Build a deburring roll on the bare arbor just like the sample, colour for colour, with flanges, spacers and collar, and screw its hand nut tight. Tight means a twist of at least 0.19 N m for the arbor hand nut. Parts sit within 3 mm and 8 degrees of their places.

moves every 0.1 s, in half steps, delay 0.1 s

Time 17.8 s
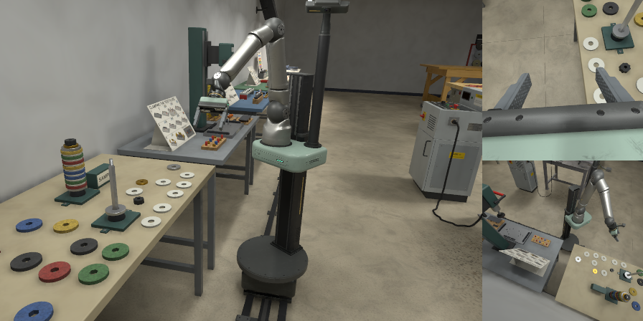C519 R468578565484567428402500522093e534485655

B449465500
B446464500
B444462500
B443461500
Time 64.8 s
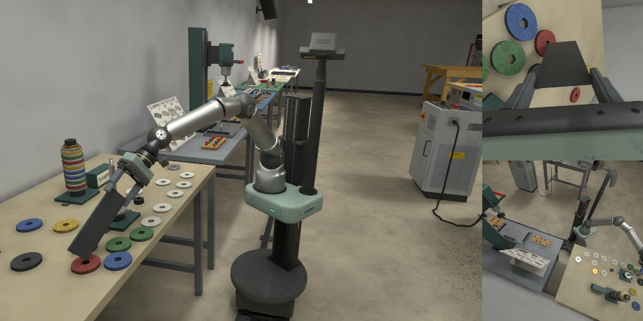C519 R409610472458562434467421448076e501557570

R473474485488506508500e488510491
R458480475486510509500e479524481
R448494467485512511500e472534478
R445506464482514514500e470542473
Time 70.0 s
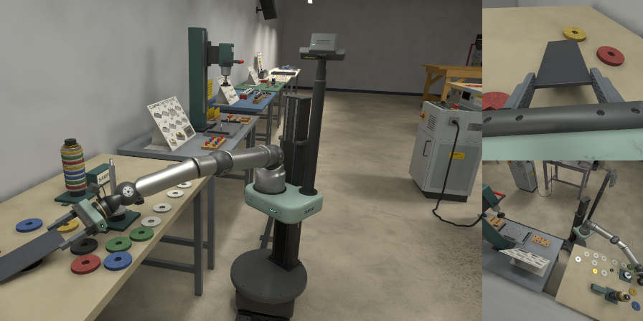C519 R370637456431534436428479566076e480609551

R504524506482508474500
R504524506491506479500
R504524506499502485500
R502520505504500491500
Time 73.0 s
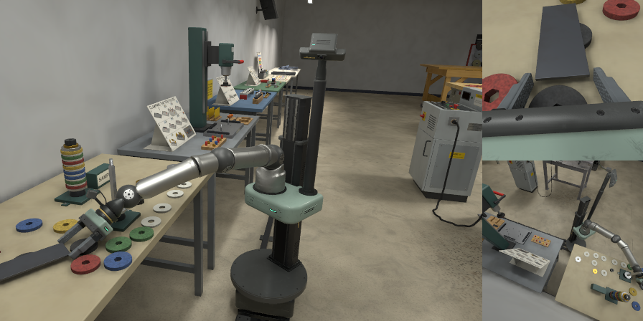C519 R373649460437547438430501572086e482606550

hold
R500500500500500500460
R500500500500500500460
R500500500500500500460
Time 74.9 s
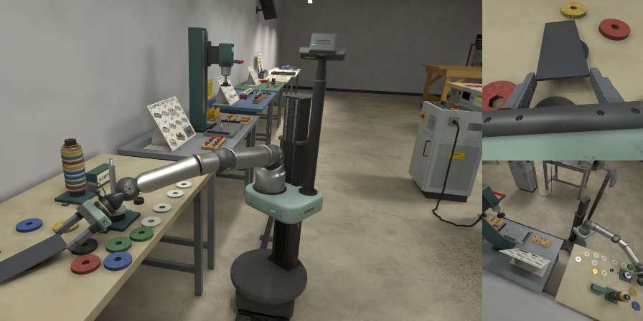C519 R372641460434546441429487569076e483606550

R501494496515494517500
R500496496514496518500
R500498494512494518500
R497498492510494519500
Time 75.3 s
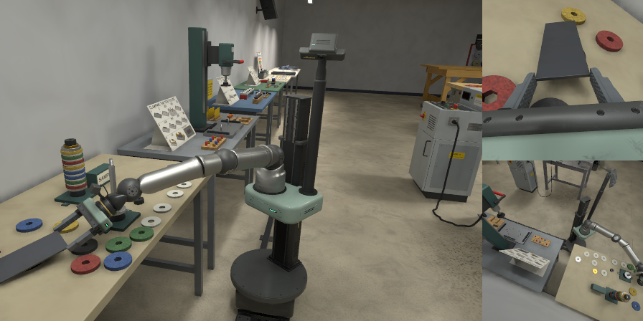C519 R372640459430544444430469564076e485607548

R493496491504494517500
R492498488499494514500
R491498490494494510500
R492500493493496508500
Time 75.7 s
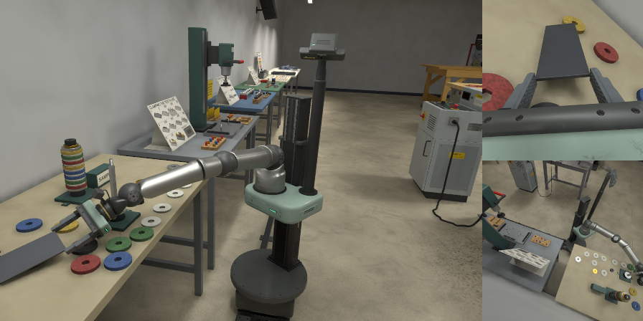C519 R371640457428537442431459560076e484609548

R493496495493498506500
hold
hold
R498498499
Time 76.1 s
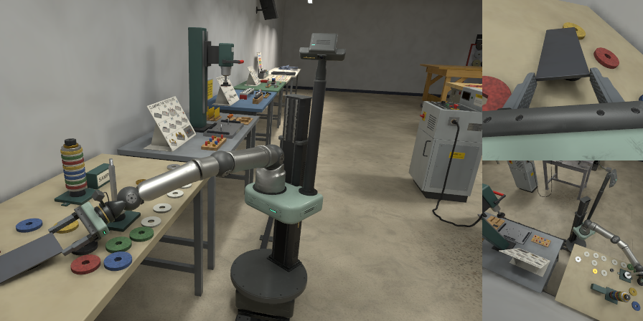C519 R370640456428533439431459560076e482609550

hold
hold
R498500499499500504500
R497500497
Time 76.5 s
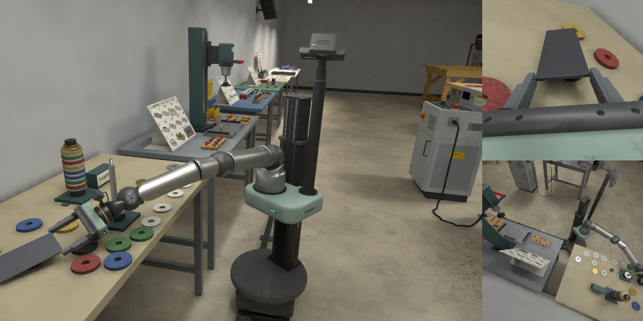C519 R370640456428533439431459560076e481610550

R496500494499500504500
R494500493496498505500
R493500491495496507500
R490498492493496508500
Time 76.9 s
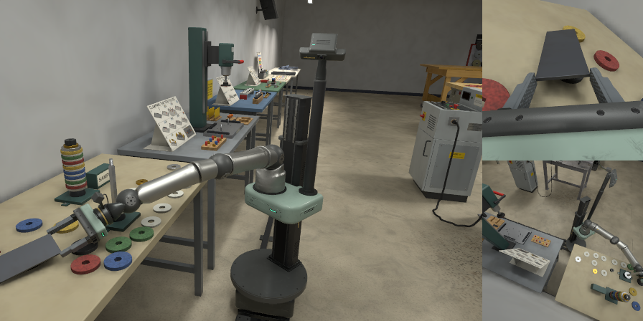C519 R369640455427530438432458560076e480612550

R491498490493498508500
R490498492493498506500
R494500493490498503500
R494502498488500498500
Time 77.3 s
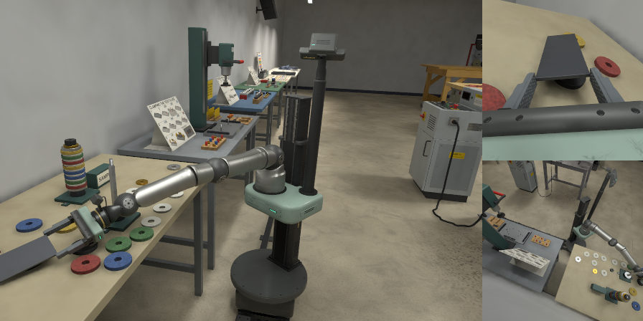C519 R367640453428524435432458560076e476618553

R496502500486502492500
R497502501487502489500
R499504502487502489500
R502504501487504489500
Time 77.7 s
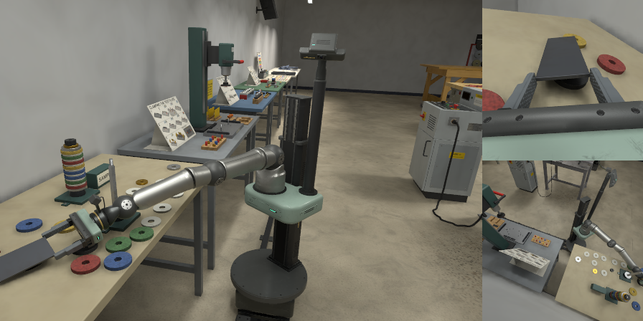C519 R366641453429522433430469564076e473622555

R502500501487504489500
R499498502488502487500
R499496502485502488500
R500496500485504488500
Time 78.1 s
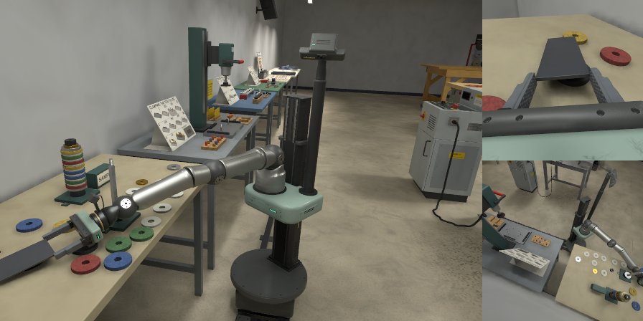C519 R366642453430523433429482568076e473620555

R500496500485504488500
R500496500486502486500
R498494499486502486500
R500494500488504487500e501504496
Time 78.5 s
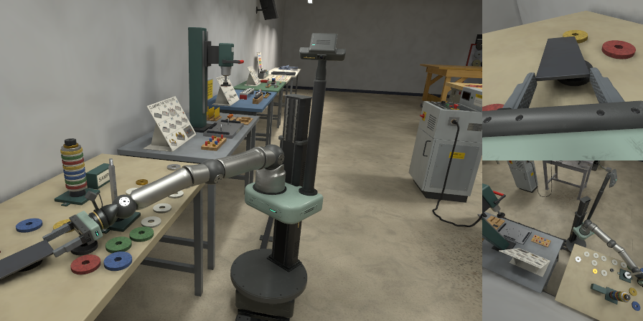C519 R366642453431522432429497571076e472620556

R500494500489504489500
R500496500490502492500
R499490502493502495500
R499496502496500499500
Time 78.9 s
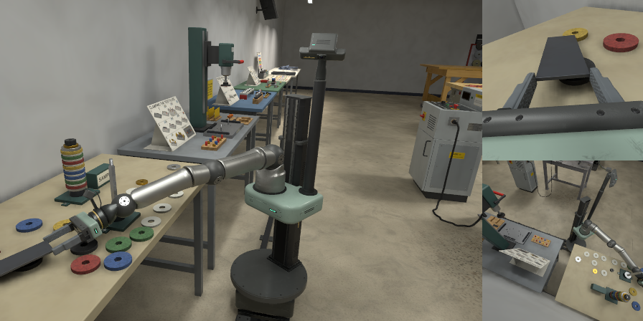C519 R366641453431523431431509572076e472620556

R499500502
R503498503498500499500
R505498504499502497500e499468504
R505498504e493464506
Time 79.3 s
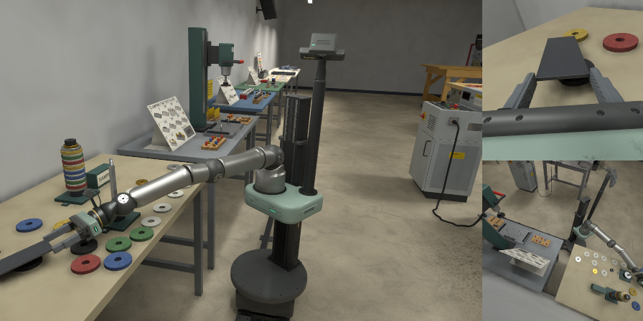C519 R366641454431523431431510572076e472619556

R503492503e493480506
R503502499502500501500e496500500
Re498500499
hold
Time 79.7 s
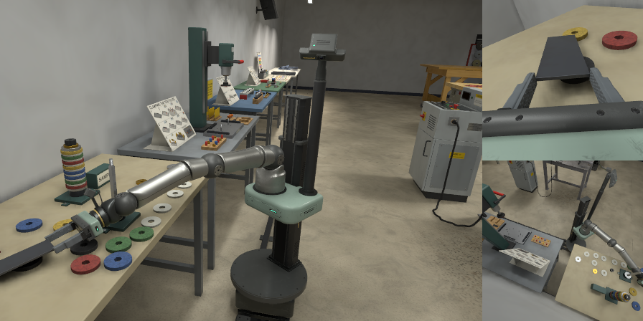C519 R367641454431524432432510573076e472615557

R498498499498498499500
hold
hold
hold
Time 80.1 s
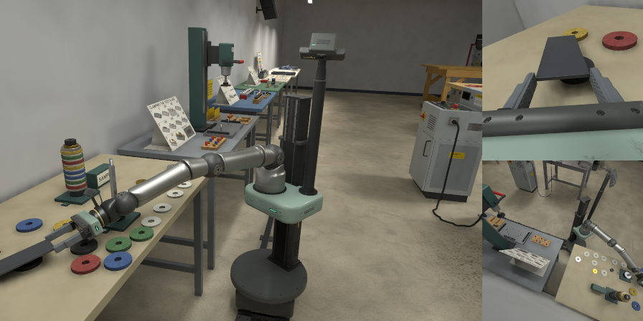C519 R367640454431524431431511572076e471614557

hold
hold
R501498498
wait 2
R502498501
R504498501501498496500e508492490
R507500505502496494500
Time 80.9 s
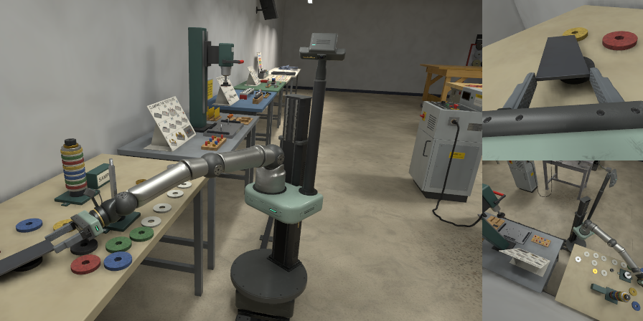C519 R367641454431524431432510572076e471614557

R509500505505498493500
R508500512505500493500
R512502513507500492500
R513500516507500492500
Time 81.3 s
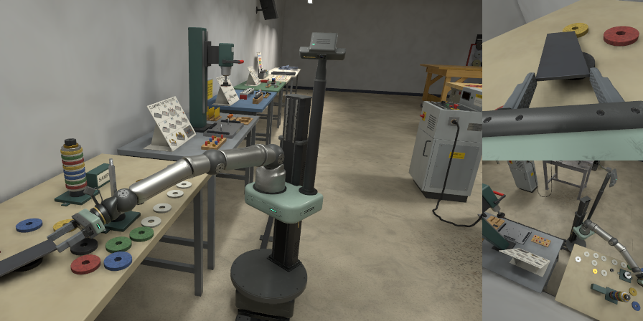C519 R369641455434529431431511571076e474609556

R516502515505500493500
R515502517504500495500
R514502514504500495500
R514504514504500495500
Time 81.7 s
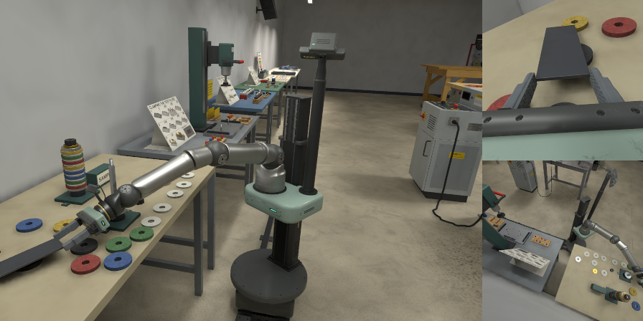C519 R372642459435535432431510572076e476601557

R516504515502500494500
R516500515502500494500
R516502515504498495500
R513508511506498496500
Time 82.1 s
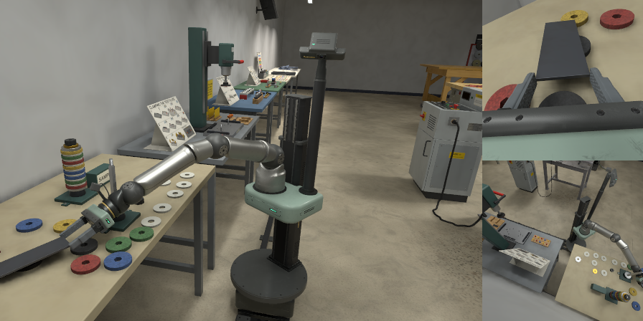C519 R374642462437539433431511572076e476594559

R509508510507498498500
R507514505509500504500
R504516501510500506500
R502518501509500504500
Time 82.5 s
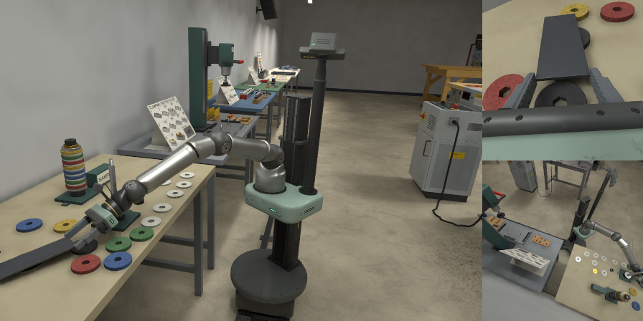C519 R377645463437543435430506571076e479592558

R502510501506500502500
R501508503504500501500
hold
R499506502
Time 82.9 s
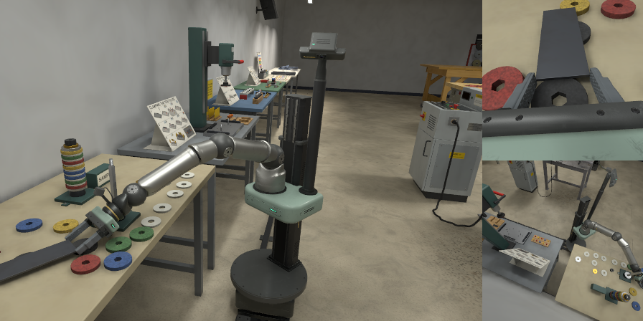C519 R377647463436545437430501571076e481594555

R499506502
hold
hold
R500502500502500501510
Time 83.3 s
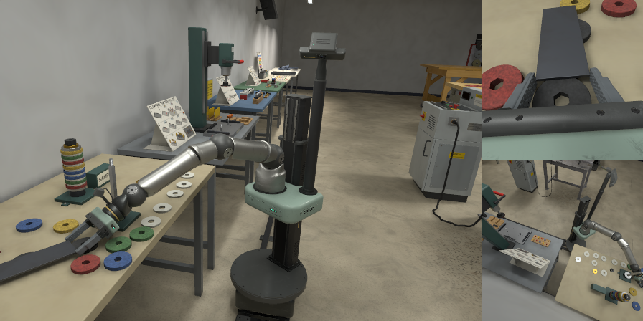C519 R377648464437545437430501571076e481594555

hold
hold
hold
R494500498
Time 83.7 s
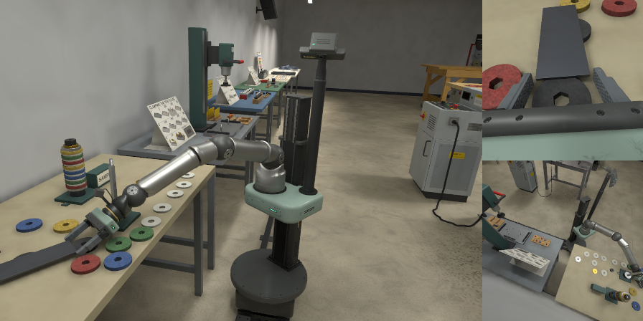C519 R377648463437545437430500571086e481595555

R488498493
R486500486
R486500482
R489502485
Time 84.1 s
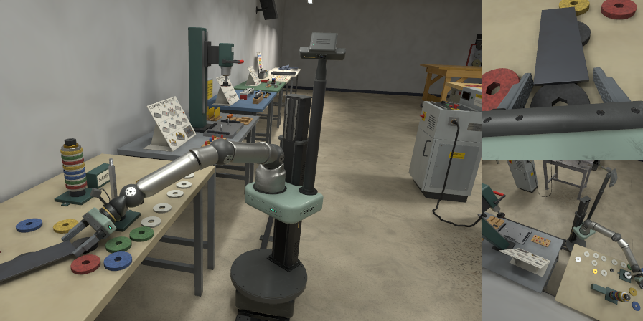C519 R375648462437546437430500571086e481600552

hold
hold
hold
hold
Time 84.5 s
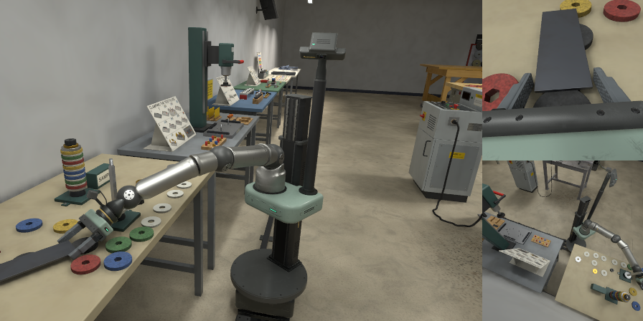C519 R373649460437546438430500571086e481605551

R500500500500500500460
R500500500500500500460
R500500500500500500490
R500500500500500500490
R500498500500500500490
R500496500499500497500
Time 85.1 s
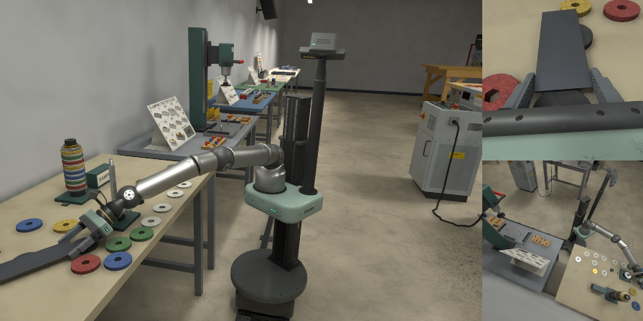C519 R373648460437546438430500571076e481605551

R500490500498500495500
R500484500497500492500
R502478501497500492500
R501472503498500495500
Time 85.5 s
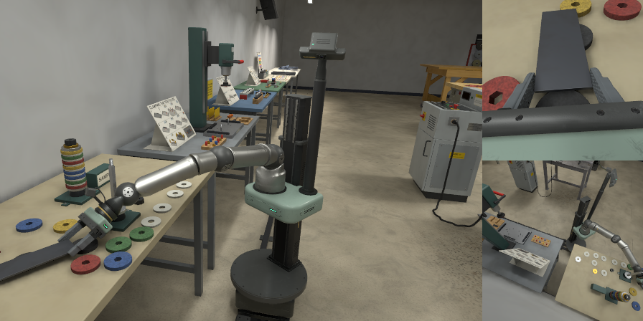C519 R373647460439548437430504571076e481605551

R503464503497500497500
R505464504498502499500
R507470505
R505470504502500501500
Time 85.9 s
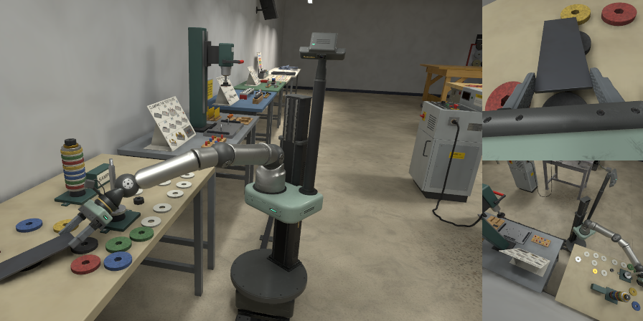C519 R374641461440550438431506572076e481601552

R501470503504498506500
R500470500508498512500
R499474497512496518500
R498478495512490524500
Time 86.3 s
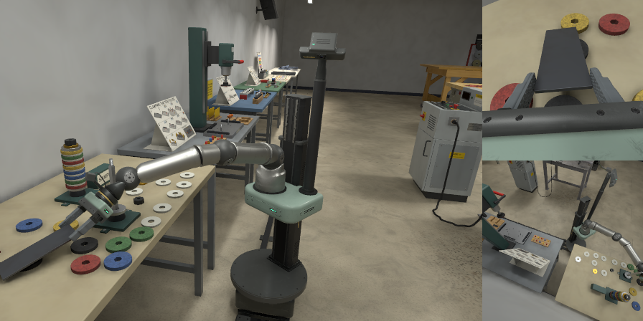C519 R375635462438551440429498571076e483599551

R496480494513486527500
R496482494517486524500
R497482492517486524500
R498486493517486524500
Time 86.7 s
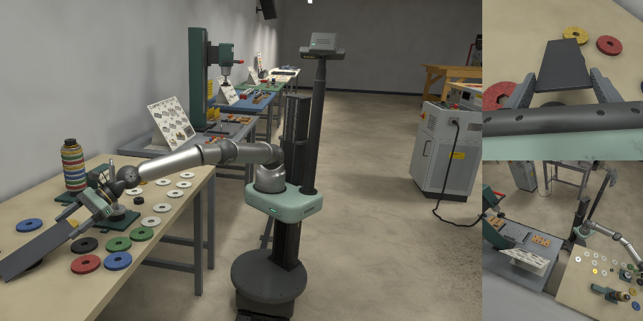C519 R374631461435547440425476562076e484598551

R500486494517486524500
R501488492518486524500
R503488493518486524500
R503490493519486522500
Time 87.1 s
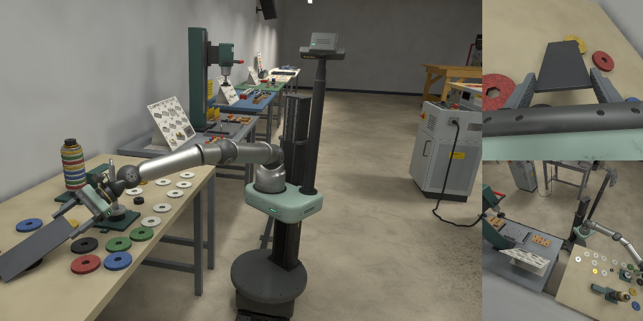C519 R374629459434544439425455548076e484598551

R503490493519488522500
R504492491519488522500
R504492491521488523500
R503492493521486523500
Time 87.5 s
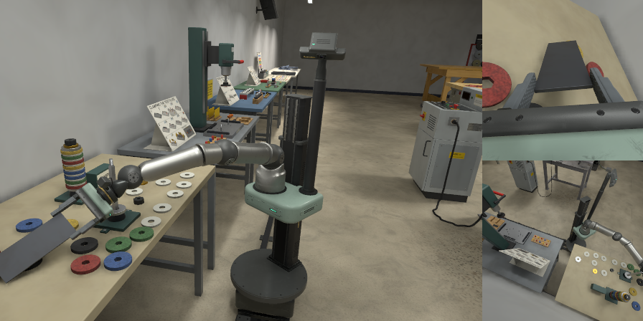C519 R375627457433542440430436533076e484598551

R505494493519486522500
R505494493520488521500
R505494491522488521500
R505494491521488523500
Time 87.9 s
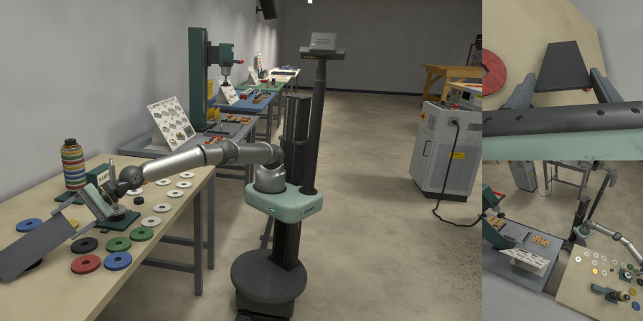C519 R376626456432541440440421514076e485598550

R507496492519488522500
R507496492520488521500
R507494492522486521500
R507494492521486523500
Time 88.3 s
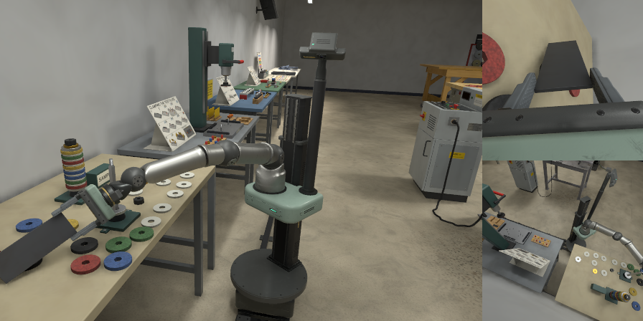C519 R377626454431540440454412495076e486598549

R510490491519488522500
R510484491520488521500
R507472492514490518500
R501460496505494515500
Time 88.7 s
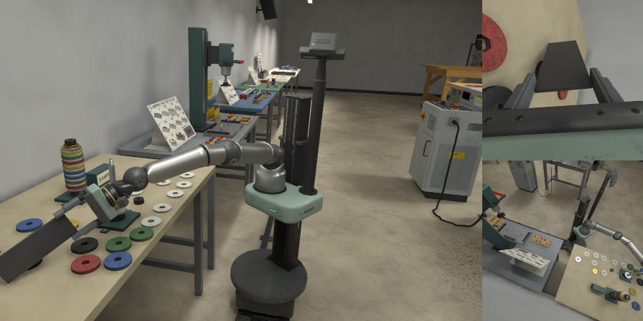C519 R380625452431540440468408476076e487598549

R499456497500496511500
R499464497
R498476499
R501486498494500504500
